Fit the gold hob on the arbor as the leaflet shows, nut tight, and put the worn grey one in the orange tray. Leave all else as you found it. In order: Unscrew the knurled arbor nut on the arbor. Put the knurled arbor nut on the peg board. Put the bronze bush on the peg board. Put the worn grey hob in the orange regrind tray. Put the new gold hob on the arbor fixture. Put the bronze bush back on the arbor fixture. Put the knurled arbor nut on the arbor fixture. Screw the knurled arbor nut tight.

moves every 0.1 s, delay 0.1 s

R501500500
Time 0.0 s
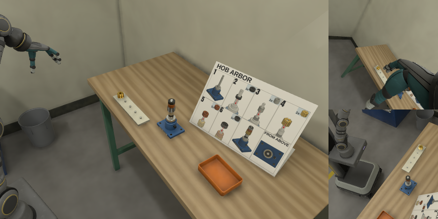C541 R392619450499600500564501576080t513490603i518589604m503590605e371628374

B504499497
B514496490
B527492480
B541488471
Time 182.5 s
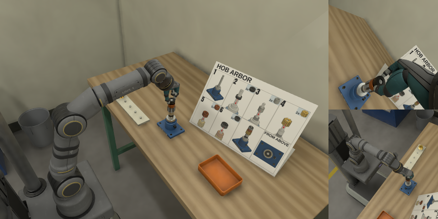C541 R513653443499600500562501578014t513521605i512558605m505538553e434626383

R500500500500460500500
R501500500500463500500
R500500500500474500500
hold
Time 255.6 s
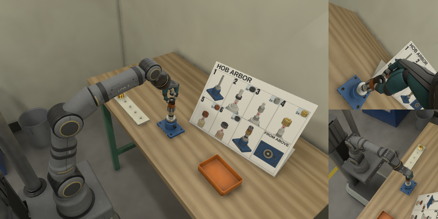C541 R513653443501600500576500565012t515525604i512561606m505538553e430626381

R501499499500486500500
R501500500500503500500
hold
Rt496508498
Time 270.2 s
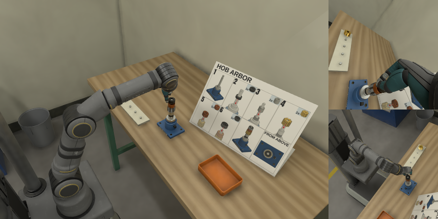C541 R509653444501600500515500599000t513532604i515540605m505537556e440628383

Rm500500498
Rm500500498
hold
Rm500501498
Rt500507498i500494498m500500501
Rt500502500i500501500m500500505
Rt500499500i499507500m500499507
Rt500498500m500500505
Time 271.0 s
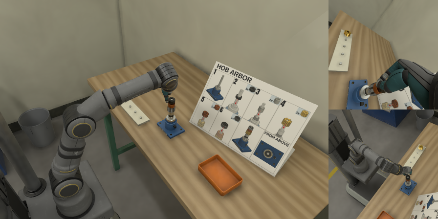C541 R509653444501600500515500599000t513532604i514541605m506537555e440628383

Ri499506501m500500505
Ri499506501
hold
Ri499504500
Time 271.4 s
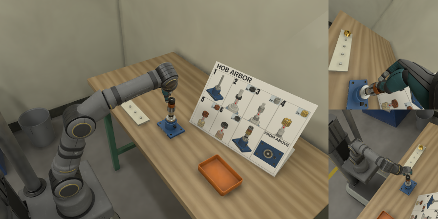C541 R509653444501600500515500599000t513530604i514547605m506537561e440628383

hold
Rt500504499i500496499m500500499
Rm500500497
hold
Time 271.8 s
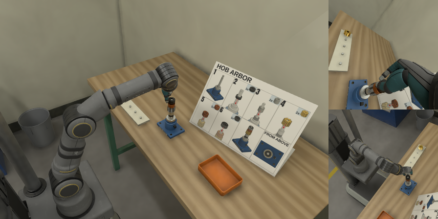C541 R509653444501600500515500599000t513531604i513549605m506537562e440628383

R501500500500501500500m500500497
R501500499500511500500m500500498
R501500499500523500500m500500498
R500500499501534500500
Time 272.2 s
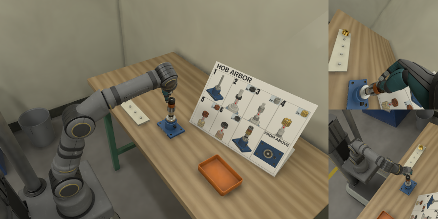C541 R509653444501600500521500598000t513533604i514547605m506537558e439628383

R501500499501538500500
R501500499501540500500t500502499i501497499m500500499
R502499498501540500500t500497501i500502501m500500502
R502499498501540500500
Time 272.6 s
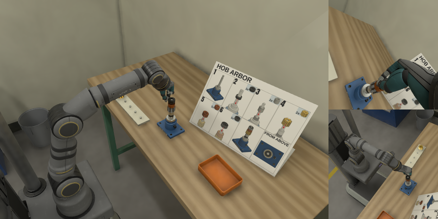C541 R508653444501600500560500580000t513534603i514545604m506537557e431625380

R502500499500489500500i499504501m500500505
Ri499504501
Ri498504501
hold
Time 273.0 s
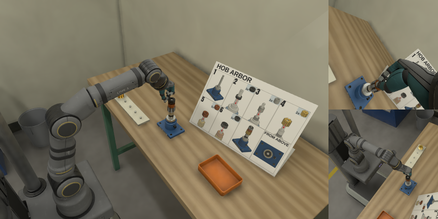C541 R508653444500600500560500580000t513531604i514546605m506537562e429625380

hold
R501498500i498505501
R500496500
R499492500
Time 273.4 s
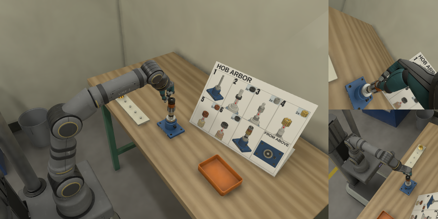C541 R508653444500600500557500582000t513531604i513547605m506537562e430625380

R499489500i498504501
R500486500
R500485499
R501489499i500498499
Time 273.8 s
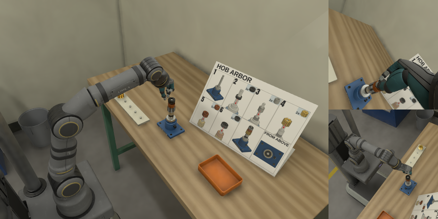C541 R508649444501600500557500582001t513531604i513552606m506537562e431625381

Ri501497499
hold
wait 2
Rt499495501i500505501m499499503
Rt499483503i501518503m499502517
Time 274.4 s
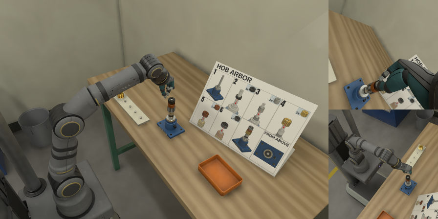C541 R508647444500600500557500582000t513531604i514549605m506537562e431626381

Rt499471502i502526502m499519535
Rt501469499i504528499m500547538
Rt501476497i505523496m501545525
Rt500483496i505515497
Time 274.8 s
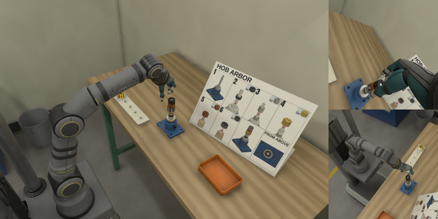C541 R508647444500600500557500582045t512506607i515574608m504553597e431626381

Ri503508498m501515500
Rm500509499
Ri500501500m500506500
hold
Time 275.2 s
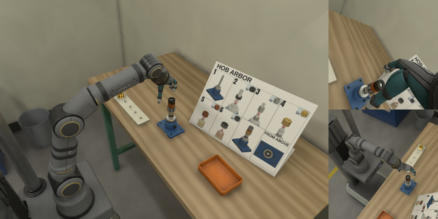C541 R508647444500600500557500582080t512490603i520589604m505587605e431626381

hold
R501500499500503500500t500507502i500498501m500498500
R502500500500506500500t500513502i500493501m500492500
R503501500500511500500t500516502i500488501m500488500
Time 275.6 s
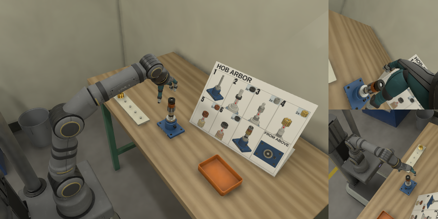C541 R508647444500600500558500581080t512492604i520587605m505589605e431626381

R504501500500514500500t500512500i500489500m500489500
R504502500500517500500t500509500i500490500m500488500
R505501500500519500500t500502500i500499500m500497500
R505501500500520500500t502523497i499488499m500487498
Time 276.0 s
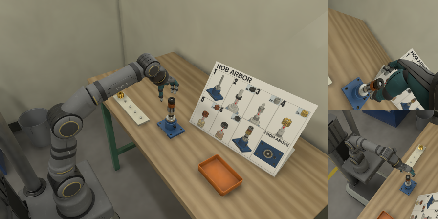C541 R509648444500600500571500571054t512507605i520573606m505574605e430625381

R505501500500521500500t500501500i500498500m500497500
R504502500500521500500i500498499m500497500
R505502500500521500500i501502500
R505502500500521500500
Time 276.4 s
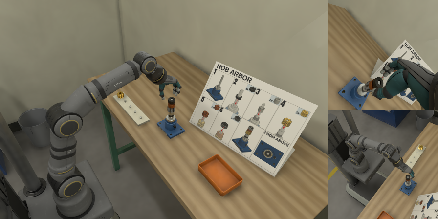C541 R510648444500600500586500552045t512511605i519569605m505569605e430625382

R505502500500521501500
R505502499500521500500
R505502498500521500500
R504503498500521500500
